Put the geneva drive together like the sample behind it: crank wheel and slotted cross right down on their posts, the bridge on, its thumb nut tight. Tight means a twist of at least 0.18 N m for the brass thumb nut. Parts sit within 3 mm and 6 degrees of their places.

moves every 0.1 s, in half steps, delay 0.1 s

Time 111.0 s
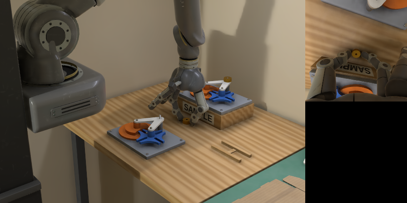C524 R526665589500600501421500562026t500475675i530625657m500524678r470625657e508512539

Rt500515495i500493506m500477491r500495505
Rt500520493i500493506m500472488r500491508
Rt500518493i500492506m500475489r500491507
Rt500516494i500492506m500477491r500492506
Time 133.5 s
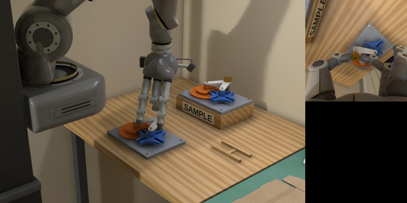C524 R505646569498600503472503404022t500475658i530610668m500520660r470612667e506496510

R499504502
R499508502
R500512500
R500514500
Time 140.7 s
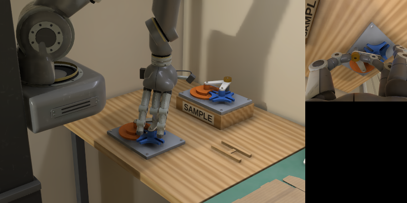C524 R505655569499600503472503404021t500475658i530610668m500520660r470612667e510501516

R500502500500518500500
R500502500500526500500
R500502500500534500500
R500502500500538500500
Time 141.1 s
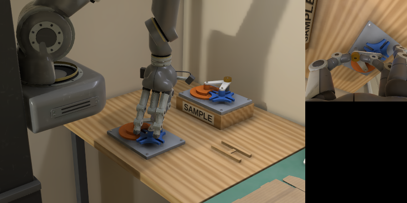C524 R505655569499600504457503410021t500475658i530610668m500520660r470612667e508500518

R500502500500538500500
R500502500500536500500
R500502500500538500500
R499502502500538500500
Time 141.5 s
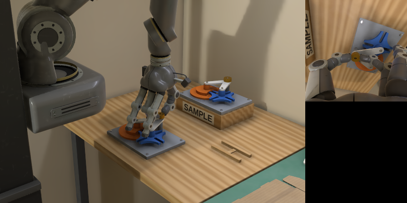C524 R504655569500600504433503426021t500475658i530610668m500520660r470612667e505498521

R499502502500538500500
R500502500499538502500
R500502500499536502500
R500502500500536500500
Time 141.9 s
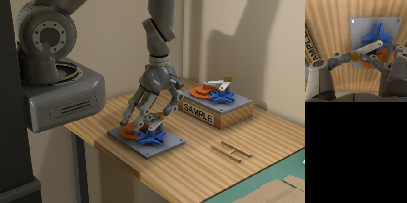C524 R504655569501600503414502448021t500475658i530610668m500520660r470612667e503497523

R500502500500538500500
R499502502500538500500
R499502502500538500500
R499502502500538500500
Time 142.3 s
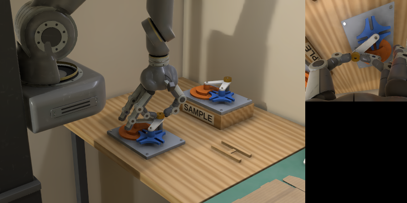C524 R504655569502600503403503475021t500475658i530610668m500520660r470612667e500496526

R500502500500538500500
R499502502500538500500
R499502502500538500500
R500502503500536500500
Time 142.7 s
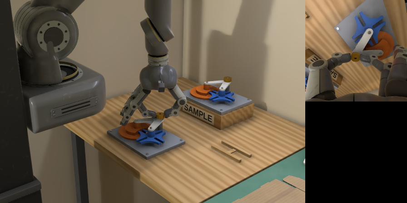C524 R504655569503600503400503504021t500475658i530610668m500520660r470612667e497495529

R502502501500536500500t500502499i500504497r500504497
R500502500499538502500
R500502500499538502500i500504497r500504497
R500502503498538499500i500504497r500504497e493500512
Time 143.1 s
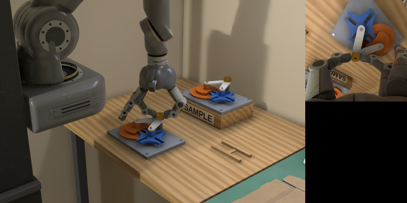C524 R504655569503600502405502532021t500475657i530613666m500520660r470615665e495495532

R500502503498538499500i500504497r500504497
R502502501500536500500i500504497r500504497
R502502501500536500500
R502502501500538500500
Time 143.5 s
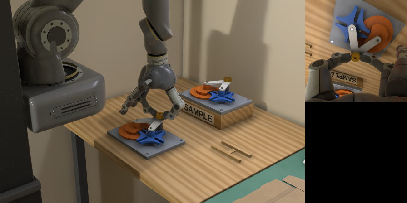C524 R504655570504600500417503555021t500475657i530617663m500520660r470619662e494495533

R502502501500538500500
R502500501500536500500
R502500501500536500500
R502500501500538500500
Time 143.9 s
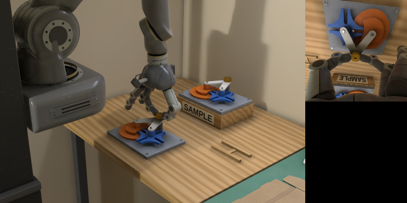C524 R504655570504600499436503577021t500475657i530618662m500519660r470620661e491494535

R502500501500538500500
R502502501500536500500
R502502501500534500500
R503502500500528500500
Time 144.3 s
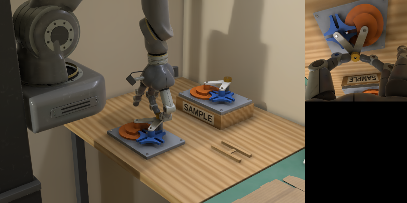C524 R504655570503600498461503592021t500474657i530618662m500519660r470620661e490494537

R503502500500520500500
R502502501500510500500
hold
hold
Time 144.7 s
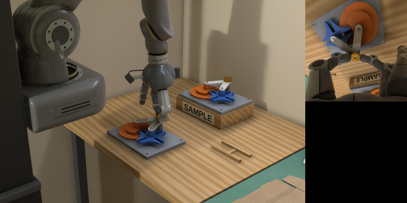C524 R504655570503600498477503597022t500474657i530618662m500519660r470620661e488494539

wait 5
R502500501500508500500
R502500501500518500500
R503502500500526500500
R503500500500532500500
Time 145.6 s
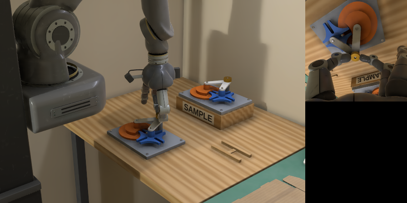C524 R504655570503600498486503599022t500474657i530618662m500519660r470620661e488494539

R501500498502536501500
R501502498502536501500
R501502498499536502500
R501502498499536502500
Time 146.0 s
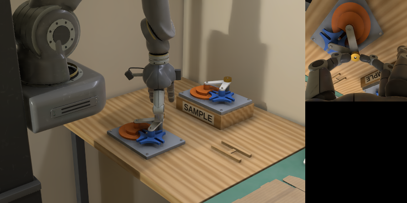C524 R505655570502600497514502599022t500474657i530618662m500519660r470620661e487494540

R503502500500536500500
R503500500500536500500
R501500498500536500500
R501502498500536500500
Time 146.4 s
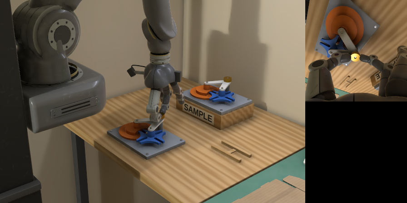C524 R505655570501600496541503591022t500474657i530618662m500519660r470620661e485494542

R501502498500536500500
R501502498500538500500
R501502498500538500500
R503500500500536500500
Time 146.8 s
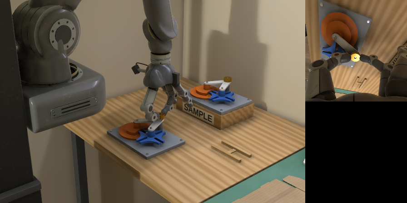C524 R505655570500600496566503575022t500474657i530618662m500519660r470620661e484494543

R500500500500536500500
R501502498500536500500
R501502498500536500500
R501502498500536500500
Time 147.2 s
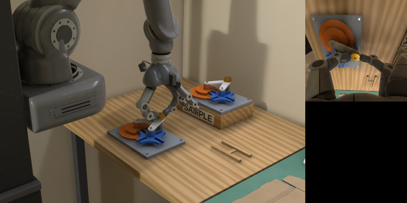C524 R505655570499600496585503553022t500474657i530618662m500519660r470620661e483494544

R501502498500536500500
R501500498500536500500
R501500498500536500500
R501502498500536500500
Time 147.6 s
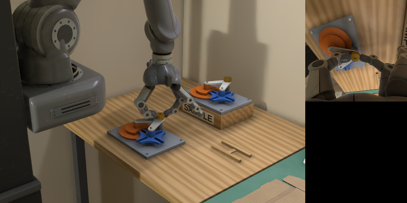C524 R505655570498600497596503527022t500474657i530618662m500519660r470620661e481494546

R501502498500536500500
R501502498500536500500
R501502498500536500500
R501502498500536500500
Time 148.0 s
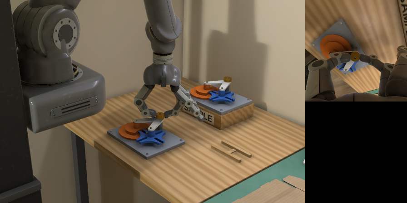C524 R505655569497600497600503502022t500474657i530618662m500519660r470620661e480495547

R501502498500536500500
R501502498500536500500
R501502498500536500500
R501502498500536500500
